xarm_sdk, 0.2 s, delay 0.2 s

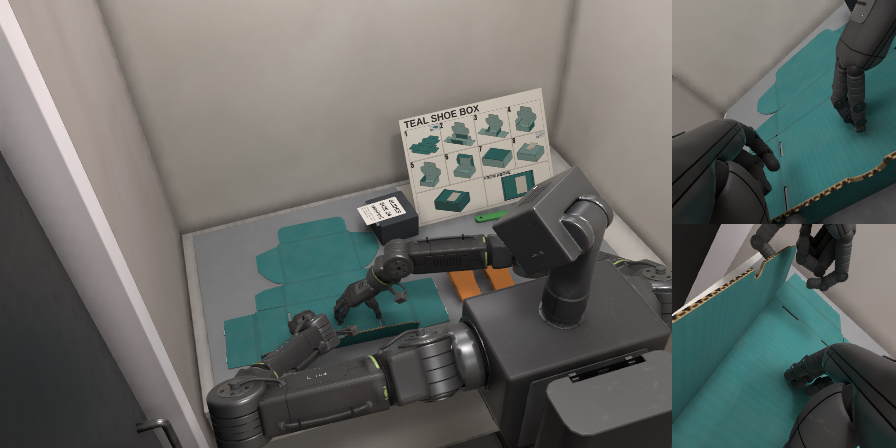R 463 236 26, 1 2 -100, 16 99 3, 81, tips 12 -7 104, 17 89 104, 5 89 106, -11 90 102, -23 88 86. L 406 363 70, 14 2 -99, -98 -12 -14, 25, tips 14 -14 90, 13 -66 91, 5 -37 63, -8 -34 55, -18 -33 50. Base. Camera -482 440 1203, 73 -13 -67, -26 -96 -9
right.set_servo_cartesian([462.7, 236.3, 25.7, 178.6, 0.1, 170.9])
right.set_gripper_position(850)
right.move_thumb(12.5, -7.0, 103.6)
right.move_index(17.3, 88.8, 104.2)
right.move_middle(4.6, 88.6, 105.5)
right.move_ring(-10.5, 89.9, 102.1)
right.move_little(-23.4, 87.6, 85.9)
left.set_servo_cartesian([406.3, 362.8, 69.9, -171.7, -0.1, -83.0])
left.set_gripper_position(267)
left.move_thumb(13.9, -13.5, 89.7)
left.move_index(13.1, -66.3, 91.2)
left.move_middle(5.3, -36.5, 62.6)
left.move_ring(-8.4, -33.8, 55.4)
left.move_little(-18.0, -32.7, 50.1)
base.move(0.0, 0.0, 0.0)

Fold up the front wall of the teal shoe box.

right.set_servo_cartesian([462.0, 235.8, 23.6, 179.0, -0.1, 171.0])
right.move_thumb(13.9, -6.9, 103.7)
right.move_index(17.2, 89.0, 104.2)
right.move_middle(4.4, 88.8, 106.1)
right.move_ring(-10.5, 89.3, 102.4)
right.move_little(-23.5, 87.6, 86.1)
left.set_servo_cartesian([410.4, 363.5, 69.0, -172.1, 0.0, -82.9])
left.set_gripper_position(269)
left.move_thumb(16.2, -13.1, 89.9)
left.move_index(13.0, -66.3, 91.1)
left.move_middle(5.0, -36.5, 63.1)
left.move_ring(-8.4, -33.2, 55.4)
left.move_little(-17.6, -32.7, 50.8)
base.move(0.0, -0.1, 0.0)
